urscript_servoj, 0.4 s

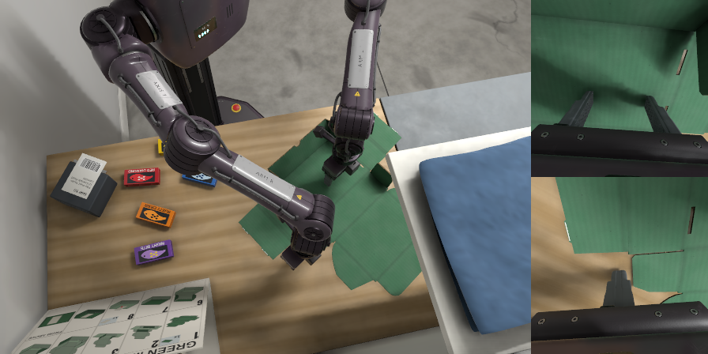R joints 90 11 -121 38 -70 23 123, 646 -210 23, 0 -2 -100, 3 100 -2, 0. L joints 89 9 -109 65 -70 4 146, 566 39 15, 7 0 -100, 3 100 0, 75. Torso joints 753. Base. Camera 679 -381 1054, -23 24 -94, 71 71 1
servoj([1.5704, 0.1959, -2.1089, 0.6585, -1.2264, 0.3971, 2.1399]) # right
rq_move(255) # right
servoj([1.5555, 0.1507, -1.8977, 1.1360, -1.2251, 0.0663, 2.5465]) # left
rq_move(81) # left
set_torso([0.753])
set_base([0.000, 0.000, 0.0000])

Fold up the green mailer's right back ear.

servoj([1.5447, 0.1719, -2.1148, 0.6243, -1.2132, 0.4006, 2.1397]) # right
servoj([1.5404, 0.1484, -1.9058, 1.1278, -1.2064, 0.0583, 2.5425]) # left
set_base([0.000, 0.000, -0.0002])
